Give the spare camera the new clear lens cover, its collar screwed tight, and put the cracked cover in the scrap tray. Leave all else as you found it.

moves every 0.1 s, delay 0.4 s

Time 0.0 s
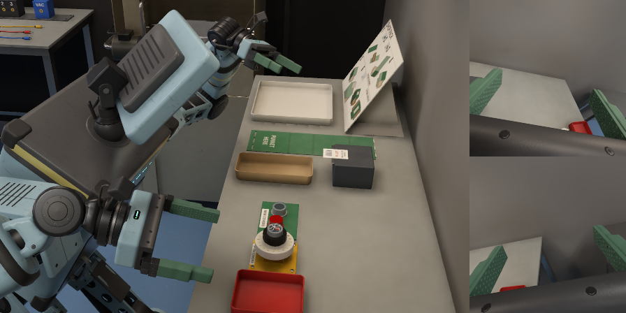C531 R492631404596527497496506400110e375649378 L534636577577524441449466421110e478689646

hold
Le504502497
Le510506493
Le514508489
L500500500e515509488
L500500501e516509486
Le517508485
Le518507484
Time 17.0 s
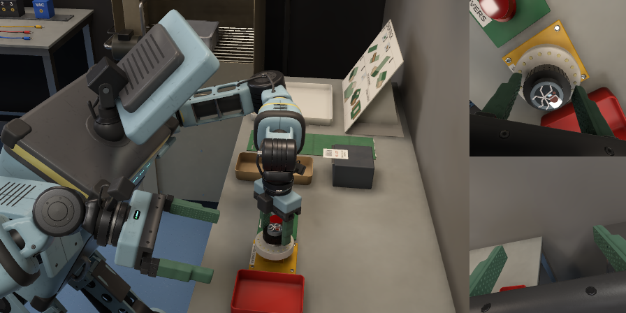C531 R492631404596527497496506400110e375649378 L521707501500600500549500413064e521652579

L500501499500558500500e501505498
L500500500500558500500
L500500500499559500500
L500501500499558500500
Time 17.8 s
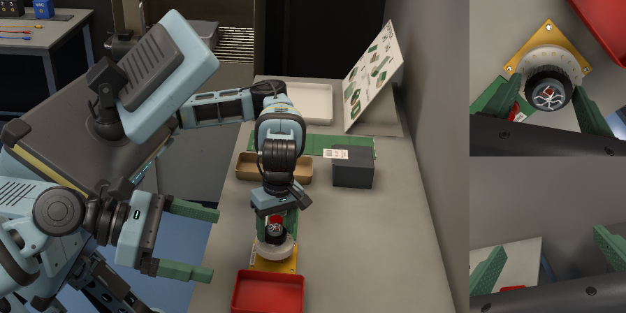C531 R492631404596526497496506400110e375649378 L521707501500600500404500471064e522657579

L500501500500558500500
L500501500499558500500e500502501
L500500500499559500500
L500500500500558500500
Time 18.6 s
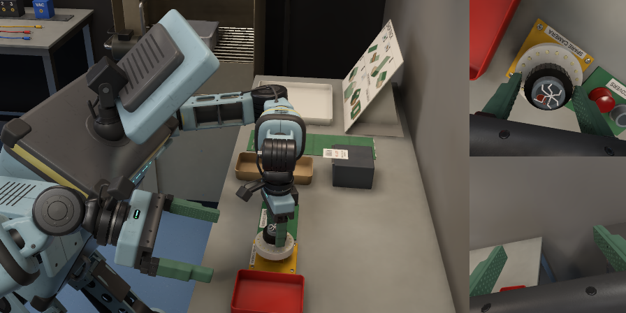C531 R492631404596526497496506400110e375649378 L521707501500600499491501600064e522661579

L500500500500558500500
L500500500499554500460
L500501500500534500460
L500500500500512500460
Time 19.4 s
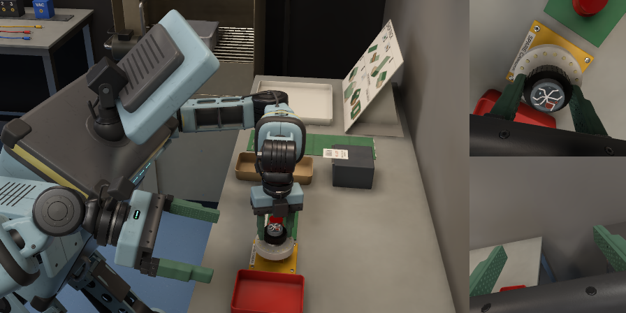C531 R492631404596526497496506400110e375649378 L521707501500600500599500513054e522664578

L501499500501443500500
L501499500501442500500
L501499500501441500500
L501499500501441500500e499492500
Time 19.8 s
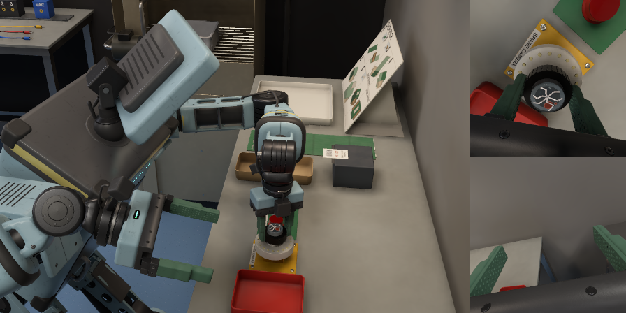C531 R492631404596526497496506400110e375649378 L521707501500600500592500538053e522664578

L501499500501441500500
L501499500501442500500
L501499500501441500500
L501499500501441501500
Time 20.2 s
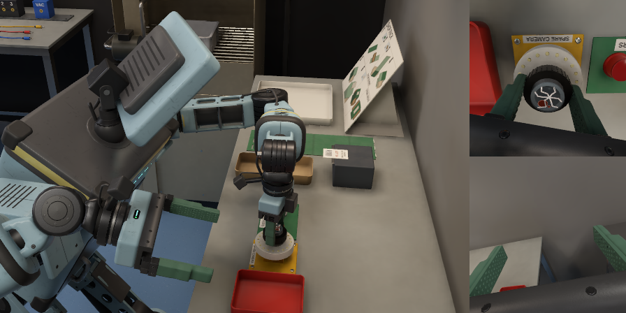C531 R492631404596526497496506400110e375649378 L521707501500600499529501596053e522663578

L501498501501441501500e499492500
L501498501501442501500
L501498500501442501500
L501498500501441501500
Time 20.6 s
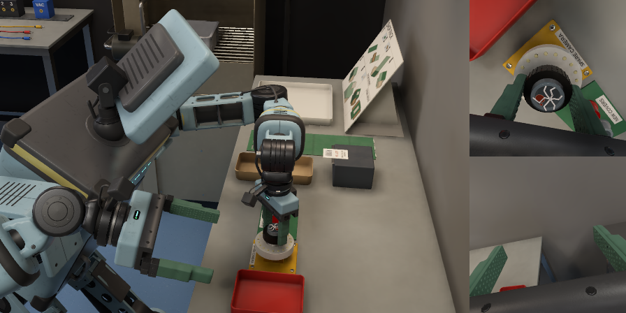C531 R492631404596527497496506400110e375649378 L521707501500600499444501583053e522661579

L501498500501441502500e500493499
L501498500500442502500
L501498500500442501500
L501498500500441501500
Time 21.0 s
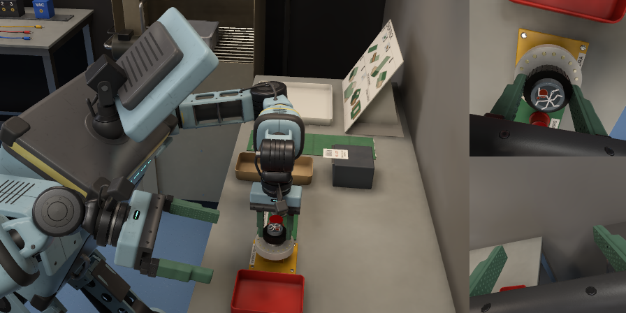C531 R492631404596526497496506400110e375649378 L521707501501600499400501508053e522659579

L501498500500441501500e499493501
L501497500500441501500
L501497500500441500500
L501497500500442500500e498491501
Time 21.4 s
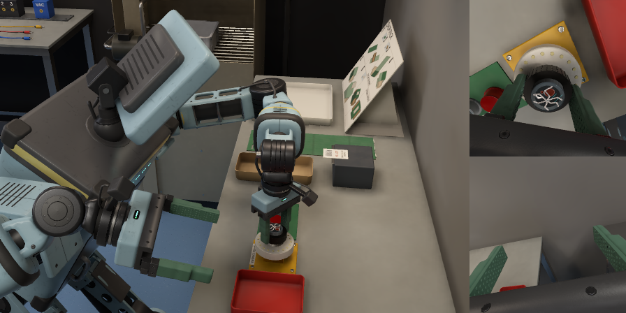C531 R492631404596526497496506400110e375649378 L521707501501600500431501428053e522656578

L501497500500441500500
L501497500500441500500
L501497500500441500500
L501497500501446500500
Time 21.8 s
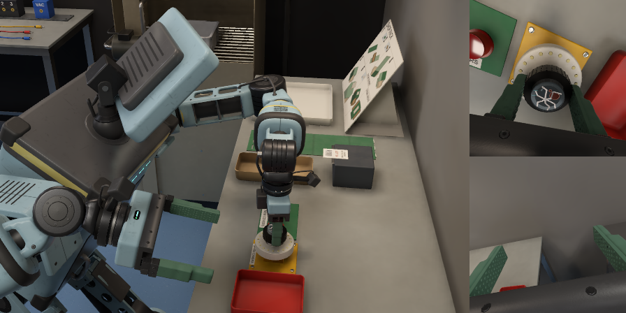C531 R492631404596527497496506400110e375649378 L521707501500600500523500403053e521653579

L501497500501467500500e498491499
L501497500500488500500
hold
hold
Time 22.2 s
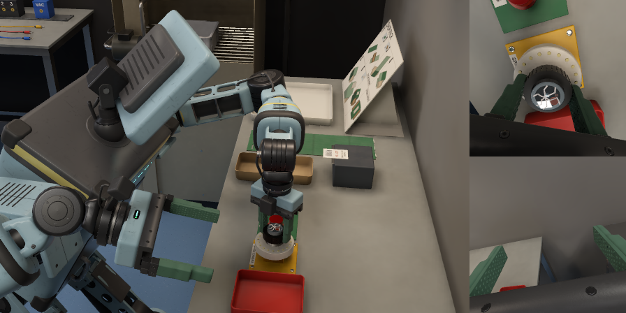C531 R492631404596526497496506400110e375649378 L521707501500600500585500447053e521651579

L501497500500501500511
hold
hold
hold
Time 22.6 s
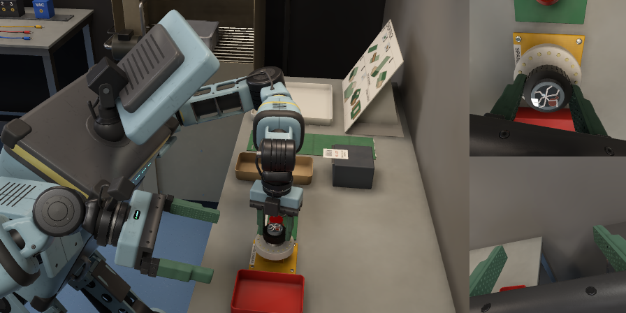C531 R492631404596527497496506400110e375649378 L521707501500600500594500465053e520649579

L500500500500503501500
L500501500500521500500
L500501500500540500500
L500501500500547500500
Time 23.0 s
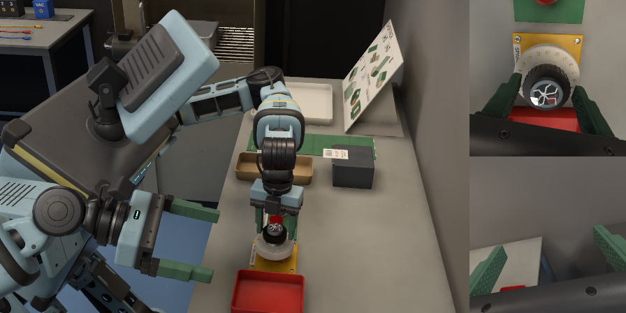C531 R492631404596527497496506400110e375649378 L521706501500600500594499465064e520649579

L500501500500549500500
L500501500500550499500e501505501
L500500500499549499500
L499501500499549500500
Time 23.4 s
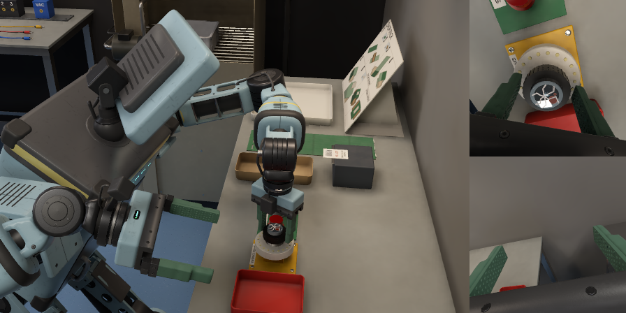C531 R492631404596527497496506400110e375649378 L521706501500600500572500431064e520650579

L500501500500549500500
L500501500500549500500e500501500
L500501500500546500460
L500500500500528499460
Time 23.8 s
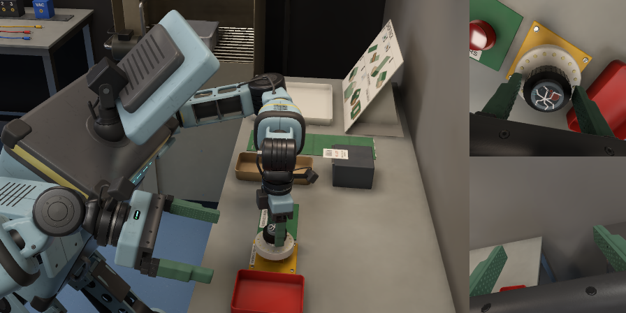C531 R492631404596527497496506400110e375649378 L521707501500600500505500400064e521653579

L500499500500510500460
L501500501500501500460
L500500501500496500490
L501499501500479500490
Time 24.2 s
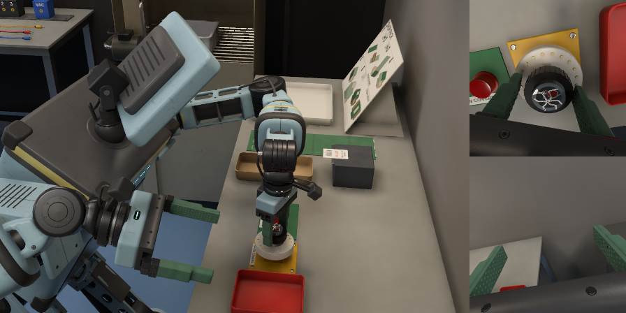C531 R492631404596526497496506400110e375649378 L521707501500600500441500419057e521655579

L501499501500460500490
L500499501500451500500
L500498501500450500500
L500498500500450500500
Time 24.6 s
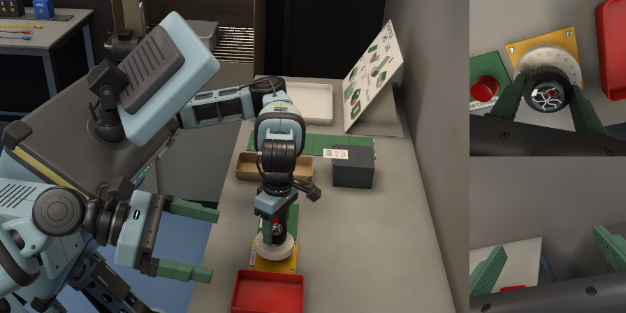C531 R492631404596526497496506400110e375649378 L521707501500600500443500418054e521655579

L500498500500450501500
L500497500500451501500e498490501
L500497500501451501500
L501497500501450500500
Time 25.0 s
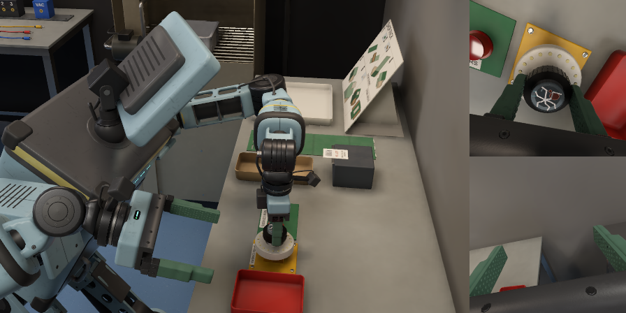C531 R493631404596527497496506400110e375649378 L521707501500600500510500401054e521654579

L501496500501454501500
L501496500501472501500
L500499500500491500500
hold
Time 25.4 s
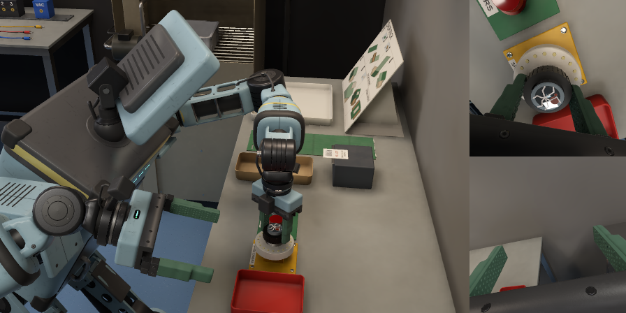C531 R492631404596526497496506400110e375649378 L521707501500600499576499435054e520651579

L500501500500500500500
L500500500
L500494500
L500487500
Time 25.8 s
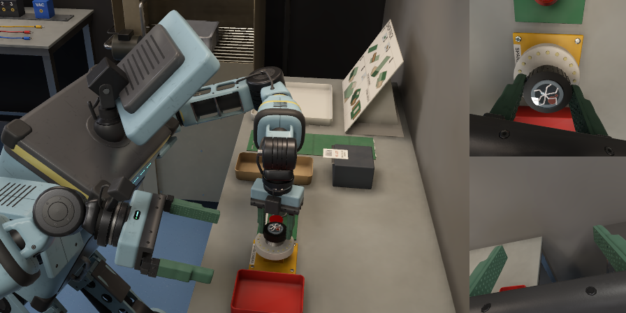C531 R492631404596527497496506400110e375649378 L521706501500600500594500465054e520649579

L500482500
L497479502500501500500
L488482512500508500500
L477488524500515500500
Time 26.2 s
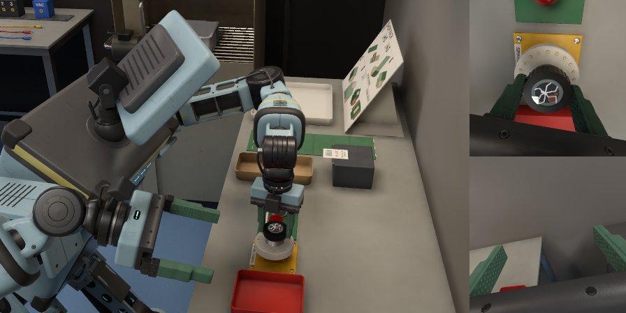C531 R492631404596527497496506400110e375649378 L521704501500600500594500465054e520649579

L471494531500518500500
L469499533500518500500e494498531
L471510531500518501500
L474522527501519501500
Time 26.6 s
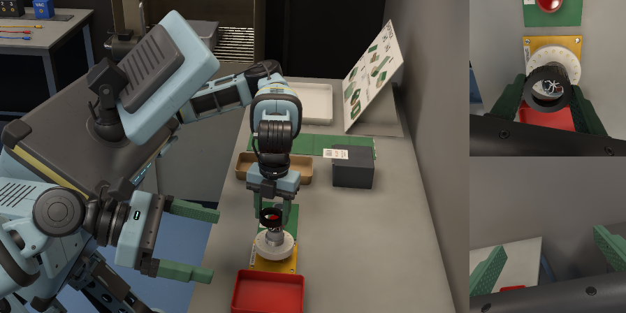C531 R492631404596526497496506400110e375649378 L518697504500600500590500457054e519645581

L483534518501519500500
L492542509500518500500
L497544503500518500500
L499541501500516500500e504520498
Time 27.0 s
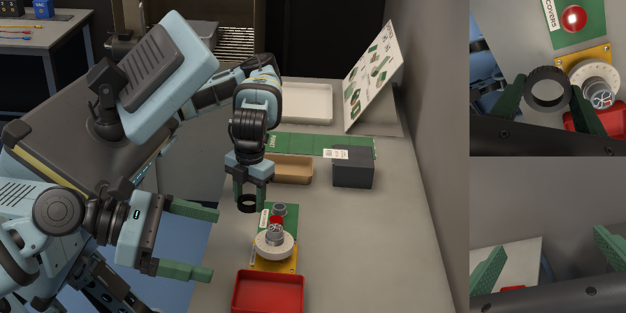C531 R492631404596526497496506400110e375649378 L504700520500600500572500431054e517647597

L500531500500509500500
L500520500500503500512
L500510500
L500503500
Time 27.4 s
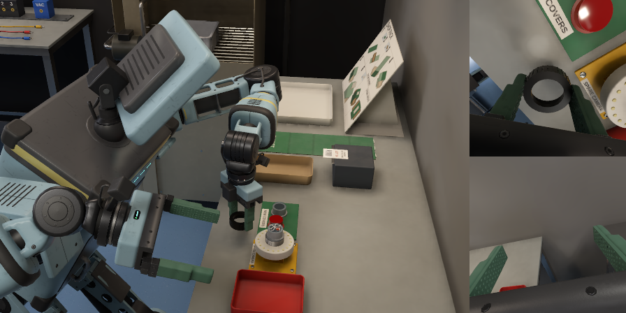C531 R492631404596527497496506400110e375649378 L501716522500600500553500415054e518655598

hold
hold
hold
L501486500500504499496
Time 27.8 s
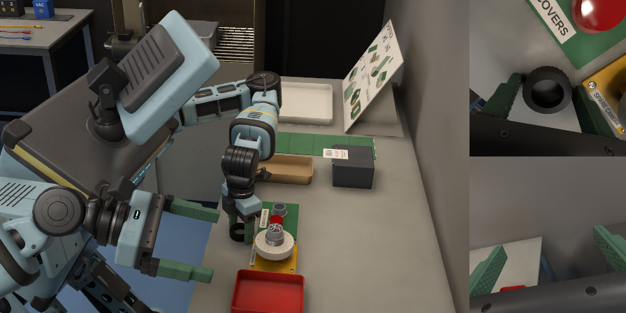C531 R492631404596526497496506400110e375649378 L501724522500600500549500413066e519660598

L501470500500509497500
L501461499499518495500
L502460498499527492500
L507462494499531491500e495477499
L512465488499532491500
L519473480499532491500
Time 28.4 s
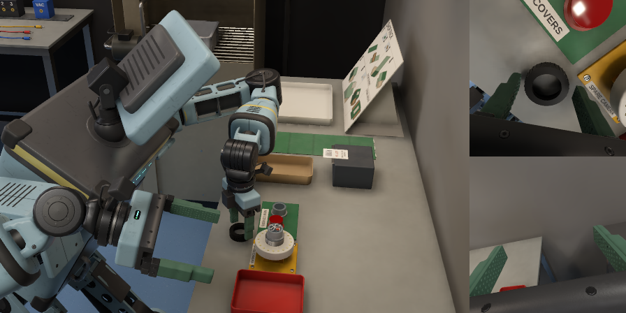C531 R493631404596527497496506400110e375649378 L502718522502600500543499410066e518657598

L524482474499532490500
L527491471499532490500
L527497470499531490500
L526499472498528491500e503503491
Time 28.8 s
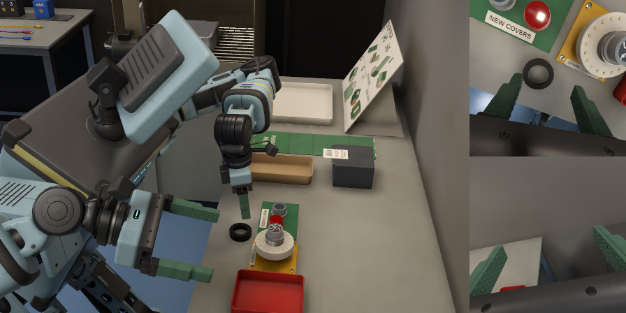C531 R492631404596526497496506400110e375649378 L505701519514599494499494400062e517648598

L522500476498524493500e502502493
L513500486499514495500e502504495
L504500495500505498500
hold
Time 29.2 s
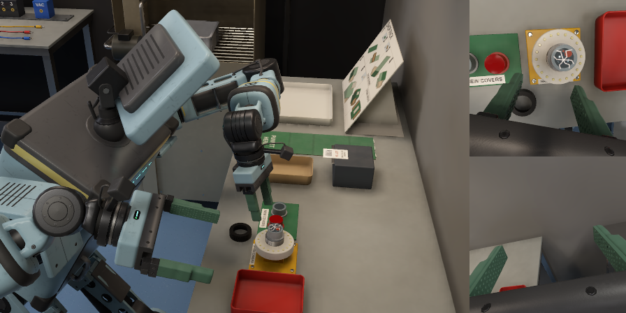C531 R492631404596527497495506400110e375649378 L516696507523596484452497412062e518649592

hold
L500511500499500500488
L500522500
L500522500
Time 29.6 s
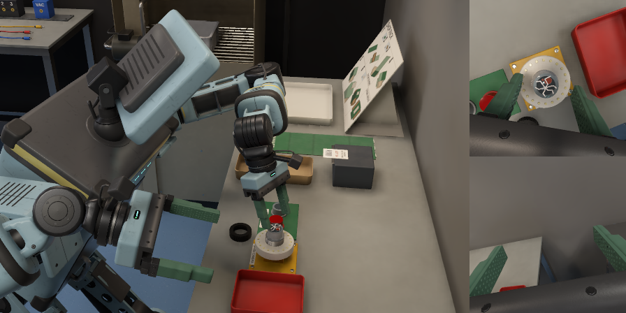C531 R492631404596527497496506400110e375649378 L522695500525594478433500426062e519650589

L500517500
L499510500
hold
hold
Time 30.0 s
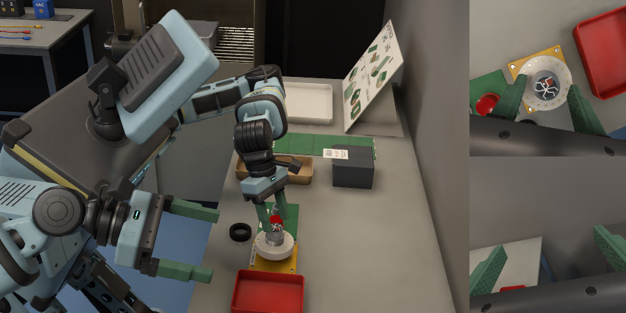C531 R492631404596527497496506400110e375649378 L522700500525594477432500426050e520652590

L500499500500500500479
hold
hold
hold
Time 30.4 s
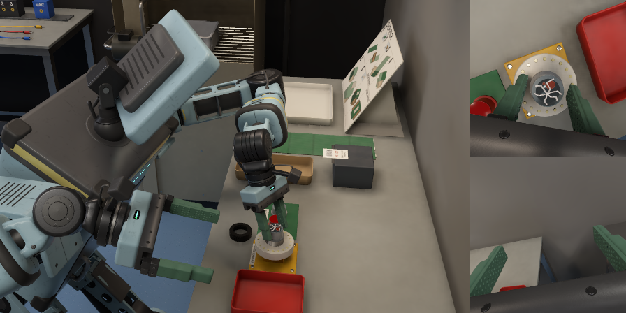C531 R492631404596527497496506400110e375649378 L521705500525594477433499426050e520655590

hold
L500500500500500500493
hold
hold
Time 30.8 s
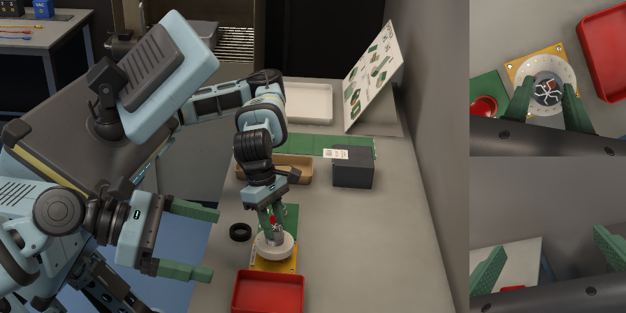C531 R492631404596527497496506400110e375649378 L521705500525594477433499426035e520655590

L500495500
L500489500
L500483500
L500481498
L498484485500502500500e500489486
L495489470500504500500e501488471
L494495460500506499500
L493499455499507499500
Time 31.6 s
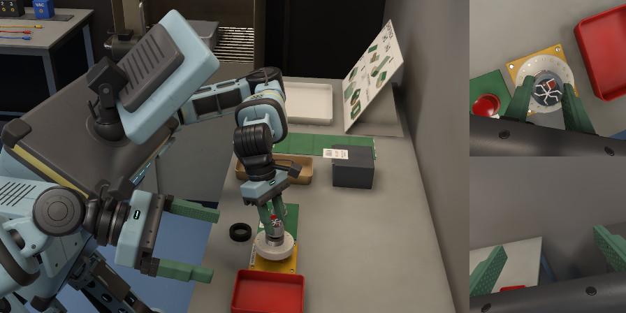C531 R492631404596526497496506400110e375649378 L521700500525594477433500426035e520653590

L493502453499507499500
L494505454499507499500
L494516460499506500500
L495527468499506500500
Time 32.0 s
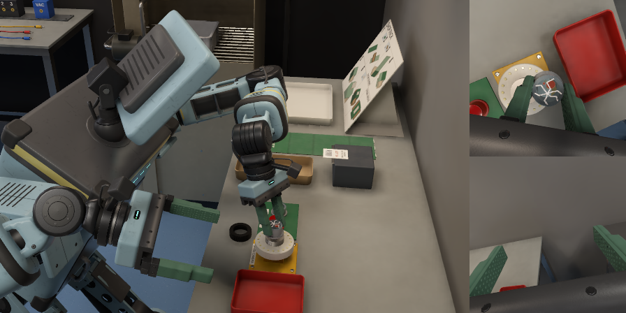C531 R492631404596527497495506400110e375649378 L520695489524594476428500430035e520648579

L497531481499506499500
L499529493499505499500
L500518499
hold
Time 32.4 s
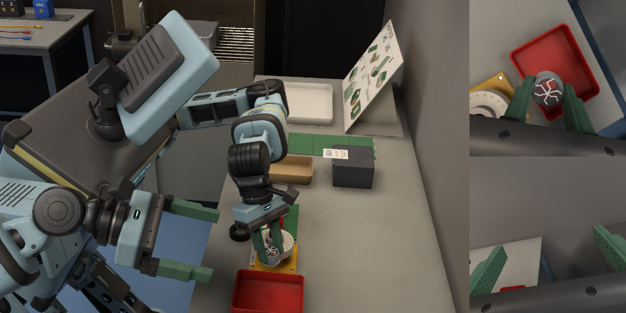C531 R492631404596527497495506400110e375649378 L516699469521594473422500438035e519651561

hold
hold
L501515501e500503499
L501529501
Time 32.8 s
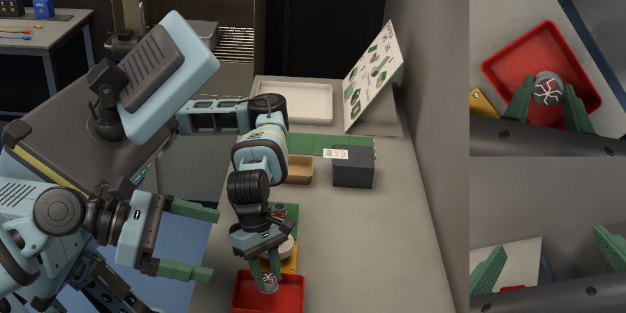C531 R492631404596527497496506400110e375649378 L515710464520593470417500444035e520658557

L500528500
L500519501500500500515
L500508500
hold
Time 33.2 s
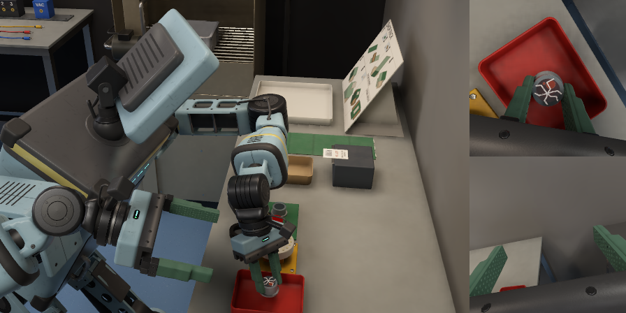C531 R492631404596526497496506400110e375649378 L516714464520593470418500443035e520658557

L500500500
hold
hold
L500483500500499500500
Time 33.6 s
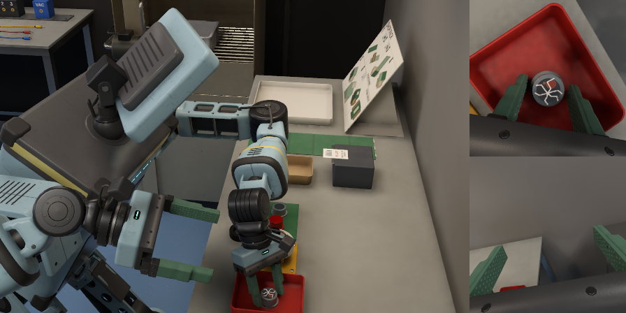C531 R492631404596526497496506400110e375649378 L515721464520593470418500443050e520663557

L500465501500497500500
L501456506500495500500
L502457514501492501500
L504466528501491501500
L506478540500491501500
L508490547500491500500e502492542
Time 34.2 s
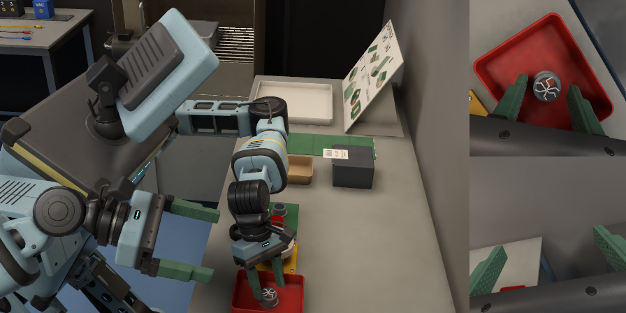C531 R492631404596526497496506400110e375649378 L516713464521593471419500442050e520659557

L508497549501491500500e500494543
L507500550501491501500e498498544
L507500550501491501500
L508501550501491501500
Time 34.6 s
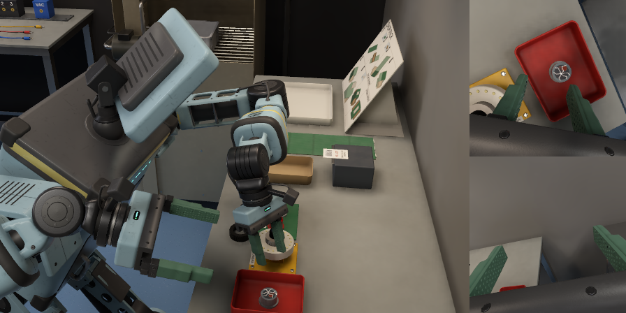C531 R492631404596526497496506400110e375649378 L518699476524594474427499432050e520651567

L508501550501491501500
L508501550501491501500
L507500550501491500500e484502545
L507501550501491500500e481503546
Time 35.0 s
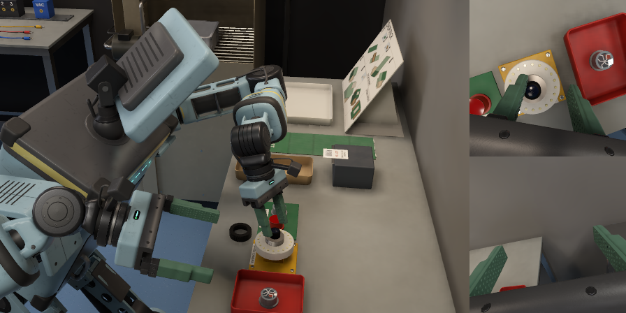C531 R492631404596526497496506400110e375649378 L521698498527594478437500422050e520650587

L507503549500491501500e479507541
L507511546501490501500
L506520540501491501500
L504527527501492500500
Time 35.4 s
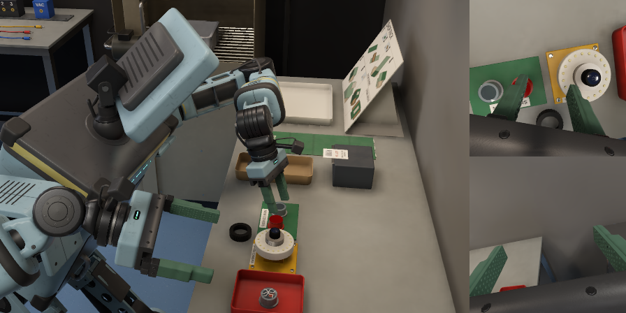C531 R492631404596526497496506400110e375649378 L525698520529594482449500414050e514652607

L502529513501494500500
L501519504500497500500
L501506501500499500500
L500500500
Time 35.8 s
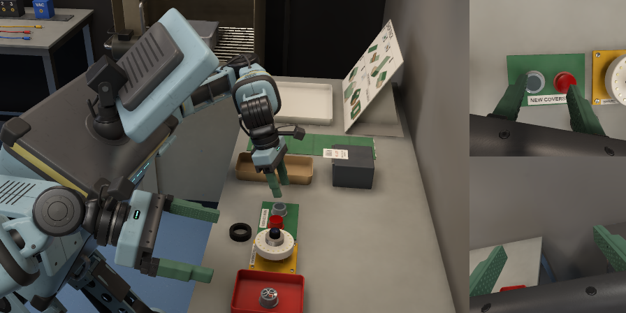C531 R492631404596526497496506400110e375649378 L528702540530594487461499408050e505657625

hold
L499502499
L498511498
L497520497
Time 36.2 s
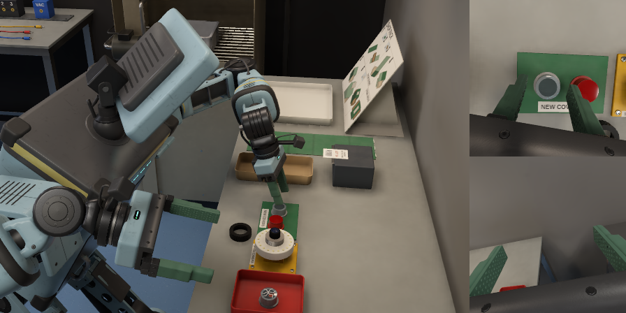C531 R492631404596526497496506400110e375649378 L529710543531594489466500406050e504661627

L498522498e502505498
L499519500
L499511500
hold
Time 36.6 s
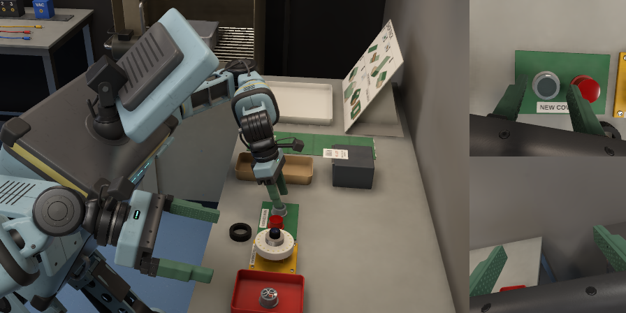C531 R492631404596526497496506400110e375649378 L528714543531594489467500406050e504662627

L500501500
L500500500500500500479
hold
hold
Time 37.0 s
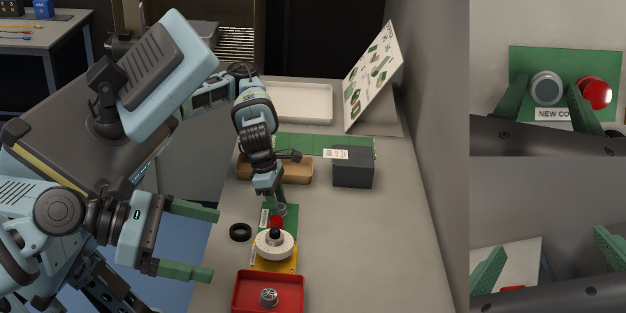C531 R492631404596527497496506400110e375649378 L528720542531595489466500406050e505664626

hold
hold
L500500500500500500493
L500500500500500500504
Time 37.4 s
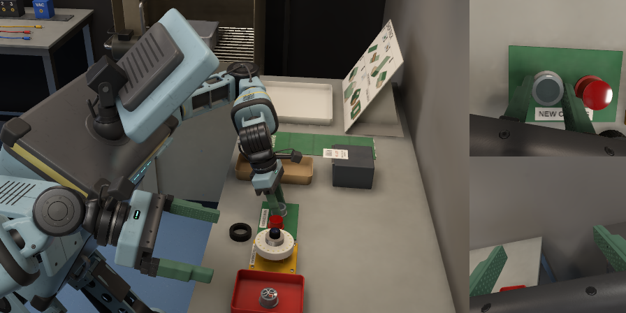C531 R492631404596526497496506400110e375649378 L528720542531595489467500406035e505664626

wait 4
L500484500
L500466499500501500500
L499455495500505500500
L498453488500510500500e503479491
L497462472500511500500e512478479
L495475457500511500500e520481465
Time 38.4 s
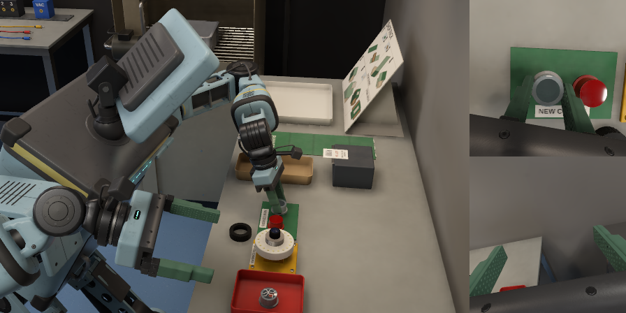C531 R493631404596527497496506400110e375649378 L528716542531594489466500406035e505663626

L493489449500512500500
L493496446500512500500
L493500447500511500500
L493502449499510500500e514494454
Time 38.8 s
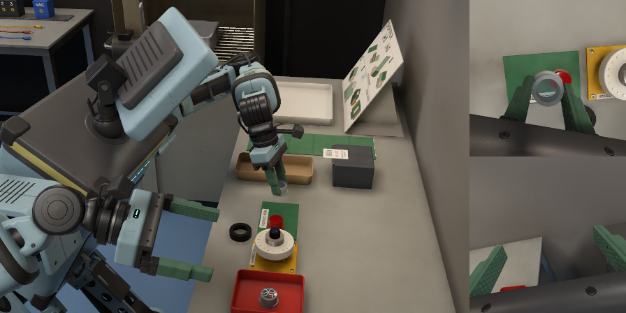C531 R492631404596526497496506400110e375649378 L526698534529594485454500411035e507654622

L494505459499508500500
L496508472499506500500
L498506487499504500500
L500502497
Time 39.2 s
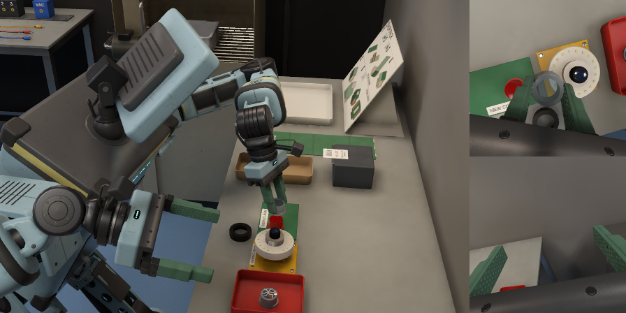C531 R492631404596527497495506400110e375649378 L523696510526595481439500421035e516651601

hold
L500500500
L500501500
L500505500
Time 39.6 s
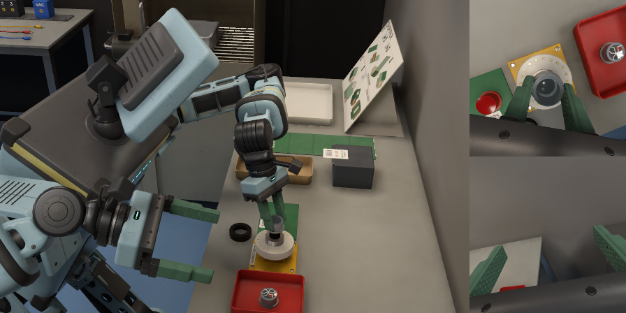C531 R492631404596527497496506400110e375649378 L521699500524595478433500426035e519650589

L500509501
L500511501
L500511500
L500509500
L500506500501500500519
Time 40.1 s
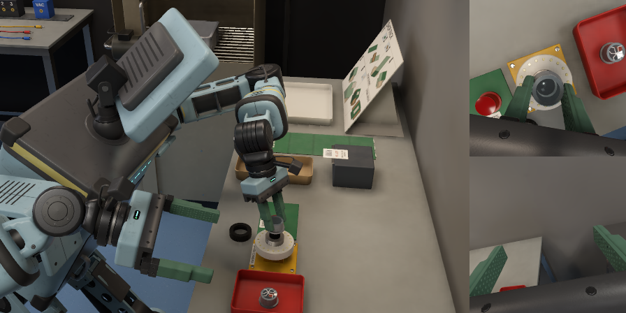C531 R492631404596526497496506400110e375649378 L521699500524594478433500426035e519651590

L501503500
hold
hold
hold
